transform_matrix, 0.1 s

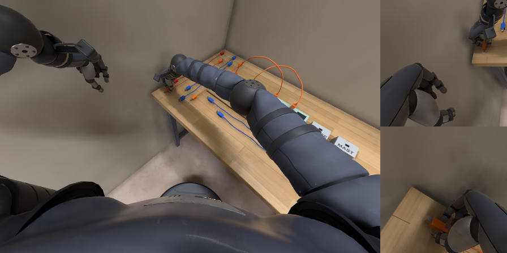R 660 168 776, 0 0 -100, 72 69 0, 6, tips 15 32 123, 16 62 124, 6 43 73, -10 40 65, -21 39 59. L 440 322 992, 0 8 -100, -100 0 0, 17, tips 15 -24 125, 16 -69 126, 6 -43 74, -10 -40 66, -22 -39 60. Base. Camera 117 6 1297, 51 4 -86, 8 -100 0
right matrix: -0.692 0.721 -0.001 0.660 0.721 0.692 -0.001 0.168 0.000 -0.001 -1.000 0.776; gripper: 0.006; thumb: 0.015 0.032 0.123; index: 0.016 0.062 0.124; middle: 0.006 0.043 0.073; ring: -0.010 0.040 0.065; little: -0.021 0.039 0.059
left matrix: 0.003 -1.000 -0.004 0.440 -0.997 -0.003 0.081 0.322 -0.081 0.003 -0.997 0.992; gripper: 0.017; thumb: 0.015 -0.024 0.125; index: 0.016 -0.069 0.126; middle: 0.006 -0.043 0.074; ring: -0.010 -0.040 0.066; little: -0.022 -0.039 0.060
base: 0.000 0.000 0.000

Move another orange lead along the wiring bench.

right matrix: -0.692 0.722 -0.002 0.660 0.722 0.692 0.000 0.168 0.001 -0.002 -1.000 0.775; gripper: 0.000; thumb: 0.016 0.040 0.121; index: 0.017 0.054 0.122; middle: 0.006 0.043 0.069; ring: -0.010 0.041 0.062; little: -0.021 0.039 0.056
left matrix: 0.003 -1.000 -0.004 0.440 -0.997 -0.003 0.081 0.322 -0.081 0.004 -0.997 0.992; index: 0.015 -0.069 0.126; middle: 0.006 -0.044 0.074; ring: -0.010 -0.040 0.067; little: -0.021 -0.039 0.060
